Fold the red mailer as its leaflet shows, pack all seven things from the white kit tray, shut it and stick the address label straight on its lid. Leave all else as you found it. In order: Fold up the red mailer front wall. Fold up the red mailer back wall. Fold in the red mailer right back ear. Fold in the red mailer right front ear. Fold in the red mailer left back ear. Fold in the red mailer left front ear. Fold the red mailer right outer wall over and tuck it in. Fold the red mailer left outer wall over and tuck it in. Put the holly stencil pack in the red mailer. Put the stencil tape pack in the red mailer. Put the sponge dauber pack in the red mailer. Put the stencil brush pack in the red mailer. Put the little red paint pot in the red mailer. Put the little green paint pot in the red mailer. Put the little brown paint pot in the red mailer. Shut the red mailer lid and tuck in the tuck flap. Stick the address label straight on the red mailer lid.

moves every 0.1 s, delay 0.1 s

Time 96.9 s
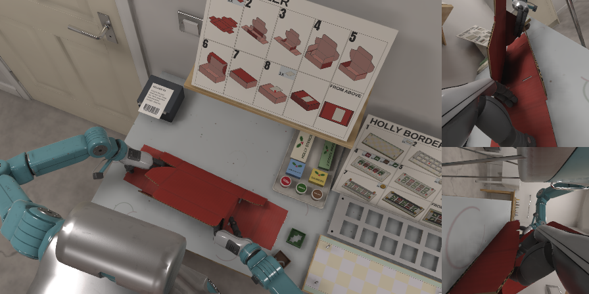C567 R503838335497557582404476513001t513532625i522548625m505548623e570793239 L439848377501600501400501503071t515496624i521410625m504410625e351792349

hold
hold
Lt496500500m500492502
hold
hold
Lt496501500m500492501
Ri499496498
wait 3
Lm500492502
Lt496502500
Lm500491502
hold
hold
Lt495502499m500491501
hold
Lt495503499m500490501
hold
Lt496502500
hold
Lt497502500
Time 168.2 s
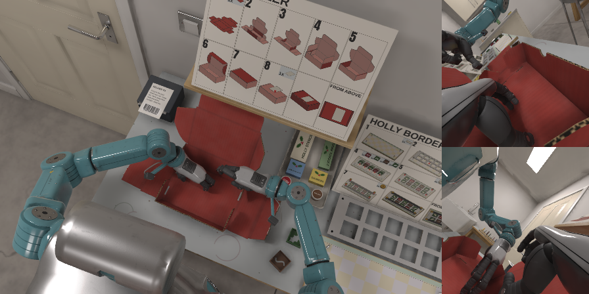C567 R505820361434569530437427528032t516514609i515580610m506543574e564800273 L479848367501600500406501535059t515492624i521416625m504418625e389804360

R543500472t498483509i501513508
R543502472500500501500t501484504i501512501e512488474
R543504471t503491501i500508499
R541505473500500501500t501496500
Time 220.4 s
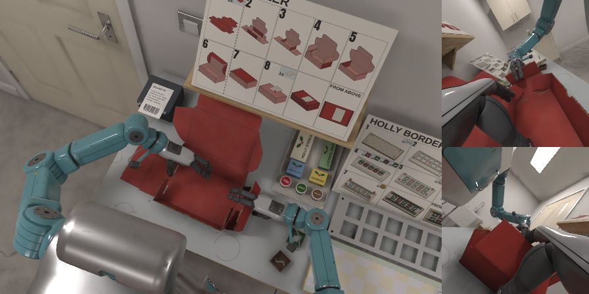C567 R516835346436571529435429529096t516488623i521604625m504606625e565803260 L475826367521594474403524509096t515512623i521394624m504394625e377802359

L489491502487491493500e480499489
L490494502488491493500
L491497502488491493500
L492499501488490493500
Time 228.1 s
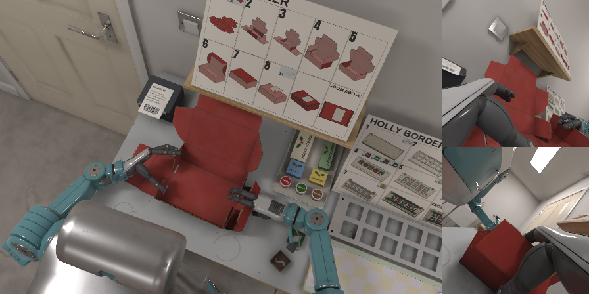C567 R516835346436571529435429529096t516488623i521604625m504606625e565802260 L461829371592512462460525412096t516512623i521394624m504394625e365820313

L504504508e505501509
L504505507
L502504505t498500500
L501503502
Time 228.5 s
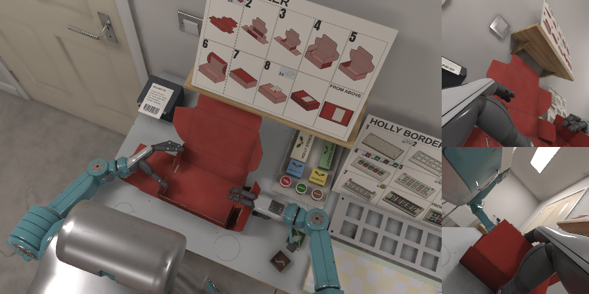C567 R516835346436571529435429529096t516488623i521604625m504606625e565802260 L463831375592512462460525412096t517512623i521394624m504394625e367820316

hold
L500501500
Lt497501499
Lt496501499
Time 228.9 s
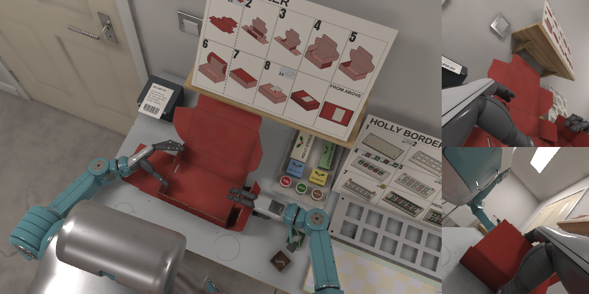C567 R516835346436571529435429529096t516488623i521604625m504606625e565802260 L463831375592512462460525412096t517511623i521394624m504394625e368821317

hold
Lt496503498
L500501500
hold
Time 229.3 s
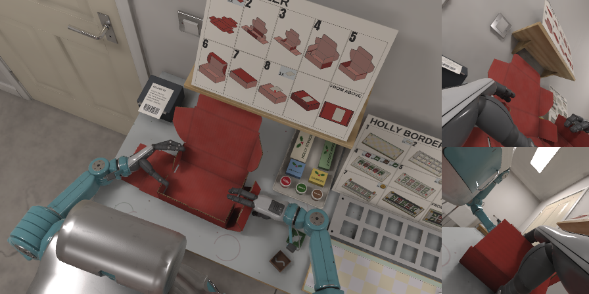C567 R516835346436571529435429529096t516488623i521604625m504606625e565802260 L463831375592512462460524412096t516510623i521394624m504394625e368820317

Lt496503498
Lt497503499
Lt499502499
Lt500502499
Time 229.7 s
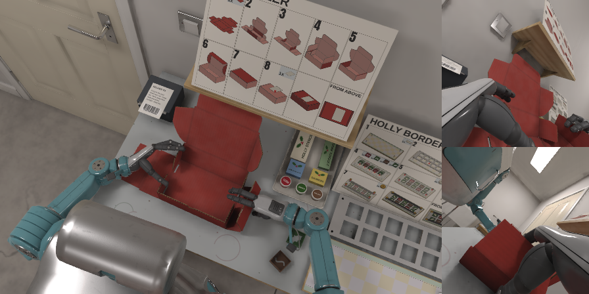C567 R516835346436571529435429529096t516488623i521604625m504606625e565802260 L463831375592512462460524412096t515511622i521394624m504394625e368820317

Lt496500499
Lt500500499
Lt494499499
Lt500499500
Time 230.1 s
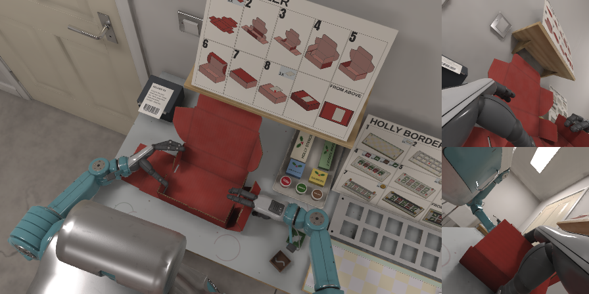C567 R516835346436571529435429529096t516488623i521604625m504606625e565802260 L463831375592512462460525412096t516511622i521394624m504394625e368821317

Lt497499500
Lt499499500
Lt500499500
Lt502499500
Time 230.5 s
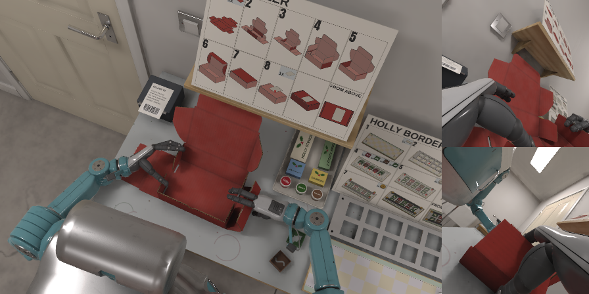C567 R516835346436571529435429529096t516488623i521604625m504606625e565802260 L463831375592512462460525412096t514510622i521394624m504394625e368821317

Lt498499500
Lt499499500
Lt499498501
Lt498498500
Lt502499500
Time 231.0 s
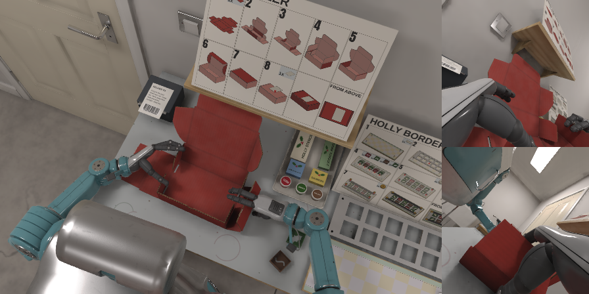C567 R516835346436571529435429529096t516488623i521604625m504606625e565802260 L463831375592512462460525412096t515508622i521394624m504394625e368821317

Lt497499500
Lt498501500
Lt499503500
Lt500504500
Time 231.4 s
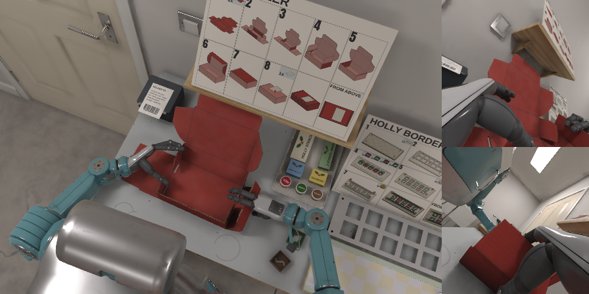C567 R516835346436571529435429529096t516488623i521604625m504606625e565802260 L463831375592512462460525412096t514507622i521394624m504394625e368821317

Lt500504499
Lt499503499
Lt496503498
Lt497502499
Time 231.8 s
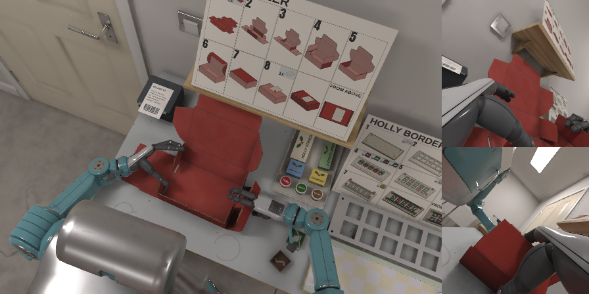C567 R516835346436571529435429529096t516488623i521604625m504606625e565802260 L463831375592512462460525412096t515511622i521394624m504394625e368821317

Lt499502499
Lt497501499
Lt498501499
Lt499501499
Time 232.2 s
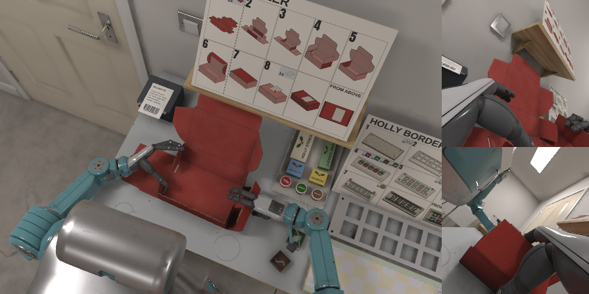C567 R516835346436571529435429529096t516488623i521604625m504606625e565802260 L463831375592512462460525412096t514512621i521394624m504394625e368821317

Lt502502499
Lt498501499
hold
Lt501500500
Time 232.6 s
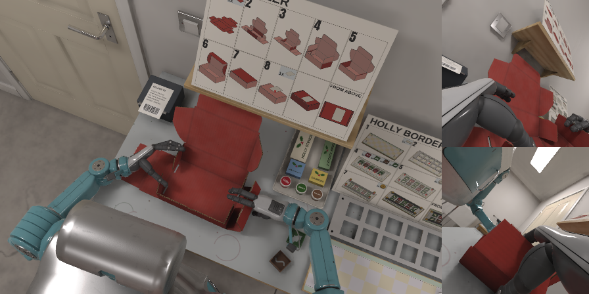C567 R516835346436571529435429529096t516488623i521604625m504606625e565802260 L463831375592512462460525412096t515513621i521394624m504394625e368821317

Lt501500500
Lt497498500
Lt496497501
Lt499497501
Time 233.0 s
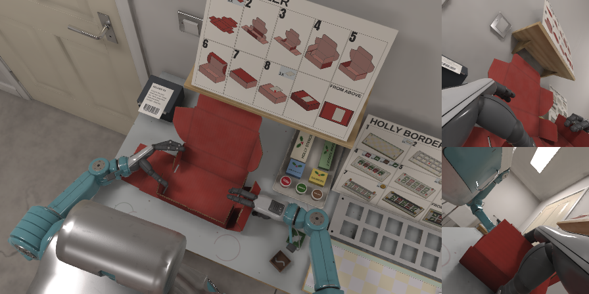C567 R516835346436571529435429529096t516488623i521604625m504606625e565802260 L463831375592512462460525412096t515511621i521394624m504394625e368821317

Lt502497501
Lt498497501
Lt503502501
Lt500504501
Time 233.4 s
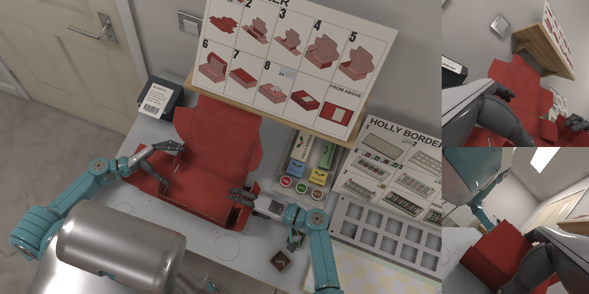C567 R516835346436571529435429529096t516488623i521604625m504606625e565802260 L463831375592512462460525412096t515508622i521394624m504394625e368821317

hold
Lt499503499
Lt496503499
hold
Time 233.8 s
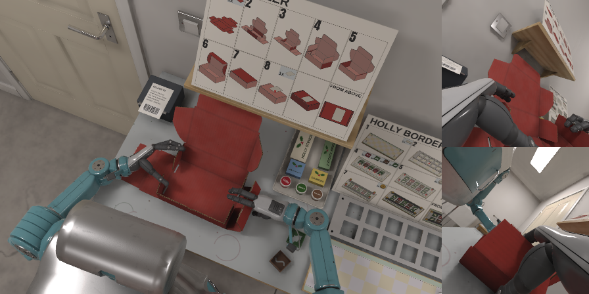C567 R516835346436571529435429529096t516488623i521604625m504606625e565802260 L463831375592512462460525412096t518510624i521394624m504394625e368821317

Lt495503498
Lt495502498
Lt495503498
hold
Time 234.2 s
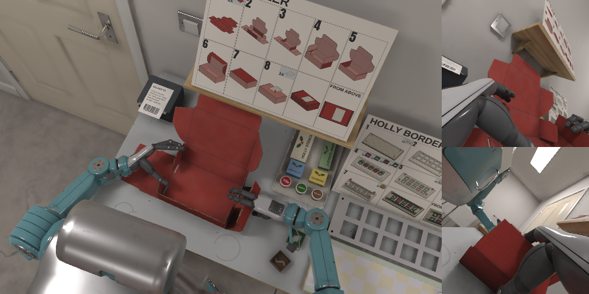C567 R516835346436571529435429529096t516488623i521604625m504606625e565802260 L463831376592512462460524412096t516510623i521394624m504394625e368820317

Lt495504498
hold
Lt495502498
Lt496502499
